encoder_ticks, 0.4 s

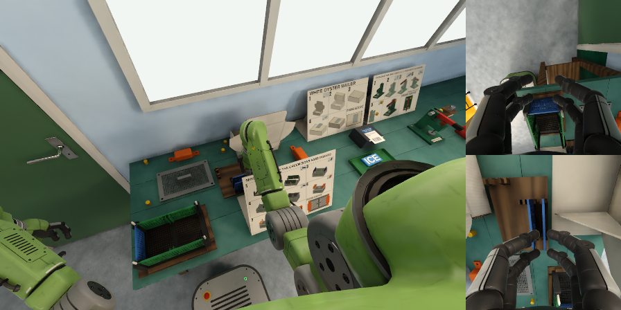R joints 6 -13 58 62 130 135 -55, 488 -238 968, 0 1 -100, -100 2 0, 10, tips 19 -13 146, 18 13 146, -18 13 147, -18 -14 147. L joints 38 -14 68 59 118 150 -111, 405 453 1032, 0 0 -100, 98 -19 0, 34, tips 19 25 147, 18 -25 147, -18 -25 147, -18 25 147. Torso joints 841. Base. Head -20 53. Camera 102 -25 1679, 56 -20 -80, -34 -94 0
2116,1896,2703,2754,3531,3582,1424,10,19,-13,146,18,13,146,-18,13,147,-18,-14,147,2484,1893,2824,2717,3395,3751,789,34,19,25,147,18,-25,147,-18,-25,147,-18,25,147,841,0,0,2048,1820,2655

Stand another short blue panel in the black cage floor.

2121,1911,2641,2760,3574,3508,1461,11,19,-13,146,18,14,146,-18,14,146,-18,-14,146,2483,1892,2825,2718,3395,3751,789,34,19,26,147,18,-25,147,-18,-25,146,-18,26,147,841,0,0,2048,1820,2655
